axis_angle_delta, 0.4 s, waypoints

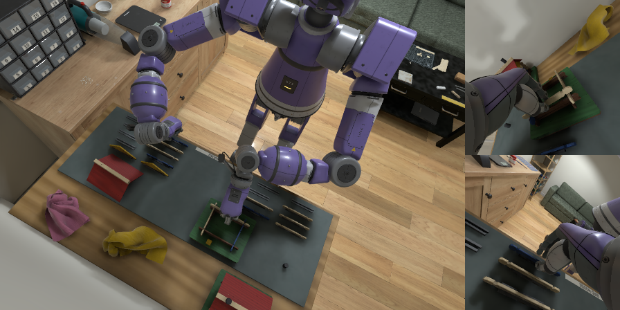R 303 -328 43, -7 0 -100, -100 0 7, 14, tips 15 32 124, 23 61 126, 7 61 125, -10 40 66. L 485 18 84, 8 14 -99, -99 -10 -10, 0, tips 15 -38 124, 24 -51 125, 6 -54 125, -10 -43 56. Base. Camera 739 54 970, -46 -13 -88, -45 89 11

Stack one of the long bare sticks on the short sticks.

right position: 0.0 0.0 0.0; gripper: 1.4; thumb: 0.0 0.0 0.0; index: 0.0 0.0 0.0; middle: 0.0 0.0 0.0; ring: 0.0 0.0 0.0
left position: 0.0 0.0 0.3; gripper: 0.0; thumb: 0.2 -1.3 -0.4; index: -0.3 0.8 -0.3; middle: 0.0 0.6 -0.3; ring: 0.0 0.0 0.0
